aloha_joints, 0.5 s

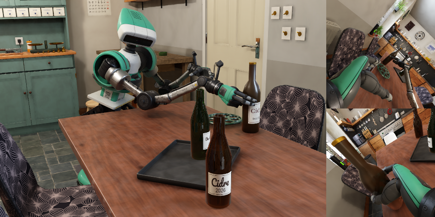R joints 75 12 2 61 -12 -45 93, 872 -371 891, 88 28 -39, 30 -95 0, 75, tips 17 5 124, 24 96 127, 7 94 125, -10 43 56, -22 41 51. L joints 35 37 -11 125 78 -43 60, 541 51 920, -3 -99 -13, -100 4 -3, 96, tips 15 12 123, 21 -106 124, 4 -106 125, -13 -107 122, -28 -104 102. Torso joints 90. Camera 1049 -1851 1238, -35 90 -25, 93 36 -3
[0.619, 0.652, -0.198, 2.183, 1.369, -0.748, 1.041, 1.00, 0.015, 0.012, 0.123, 0.021, -0.106, 0.124, 0.004, -0.106, 0.125, -0.013, -0.107, 0.122, -0.028, -0.104, 0.102, 1.304, 0.203, 0.036, 1.057, -0.214, -0.790, 1.624, 0.78, 0.017, 0.005, 0.124, 0.024, 0.096, 0.127, 0.007, 0.094, 0.125, -0.010, 0.043, 0.056, -0.022, 0.041, 0.051, 0.090]

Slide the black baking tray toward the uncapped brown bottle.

[0.620, 0.652, -0.198, 2.183, 1.368, -0.748, 1.042, 1.00, 0.015, 0.012, 0.123, 0.021, -0.106, 0.124, 0.004, -0.106, 0.125, -0.013, -0.107, 0.122, -0.028, -0.104, 0.102, 1.305, 0.207, 0.038, 1.083, -0.202, -0.818, 1.610, 1.00, 0.016, -0.012, 0.123, 0.024, 0.106, 0.125, 0.007, 0.107, 0.125, -0.009, 0.039, 0.064, -0.022, 0.040, 0.058, 0.090]
